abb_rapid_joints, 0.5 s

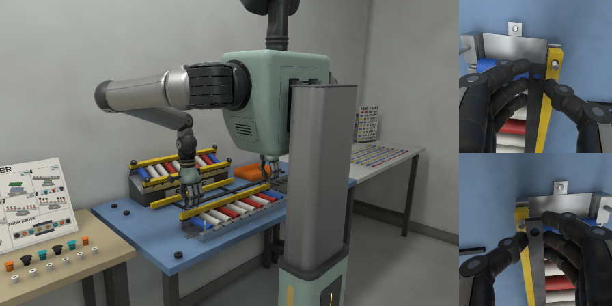R joints 90 72 -117 113 -67 -9 -52, 389 -400 107, -5 0 -100, -100 -2 5, 13, tips 0 -16 145, 23 15 147, 0 15 146, -23 14 147. L joints 86 22 -112 114 -70 -10 1, 383 78 109, -6 0 -100, 100 1 -6, 13, tips 0 17 145, 23 -14 147, 0 -14 147, -23 -14 147. Torso joints 892. Base. Camera -538 745 579, 70 -67 -23, -69 -73 0
T_ROB_R: MoveAbsJ [89.7,72.0,-116.8,112.8,-67.1,-8.7,-52.3], vmax, fine, tool0;
T_ROB_R: g_MoveTo 13.2;
T_ROB_R: Set_thumb [0.0,-16.1,144.8];
T_ROB_R: Set_index [23.0,14.9,146.8];
T_ROB_R: Set_middle [0.0,14.8,146.4];
T_ROB_R: Set_ring [-23.0,14.4,146.9];
T_ROB_L: MoveAbsJ [85.8,22.3,-112.0,113.8,-69.9,-9.9,0.8], vmax, fine, tool0;
T_ROB_L: g_MoveTo 13.2;
T_ROB_L: Set_thumb [0.0,16.9,144.7];
T_ROB_L: Set_index [23.0,-13.9,146.7];
T_ROB_L: Set_middle [0.0,-14.0,146.8];
T_ROB_L: Set_ring [-23.0,-13.9,147.0];
Set_torso [891.6];
Set_base [0.0,0.0,0.0];

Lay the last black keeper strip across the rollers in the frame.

T_ROB_R: MoveAbsJ [86.5,84.1,-118.6,127.3,-66.5,-17.1,-50.5], vmax, fine, tool0;
T_ROB_R: g_MoveTo 0.5;
T_ROB_R: Set_thumb [0.0,-3.1,139.8];
T_ROB_R: Set_index [23.0,7.9,144.5];
T_ROB_R: Set_middle [0.0,8.7,144.5];
T_ROB_R: Set_ring [-23.0,7.2,144.2];
T_ROB_L: MoveAbsJ [82.6,21.5,-115.0,127.6,-70.7,-18.8,13.8], vmax, fine, tool0;
T_ROB_L: g_MoveTo 0.5;
T_ROB_L: Set_thumb [0.0,3.4,139.2];
T_ROB_L: Set_index [23.0,-8.7,145.0];
T_ROB_L: Set_middle [0.0,-8.7,145.1];
T_ROB_L: Set_ring [-23.0,-5.8,144.0];
Set_torso [890.3];
Set_base [-0.1,-0.1,0.0];
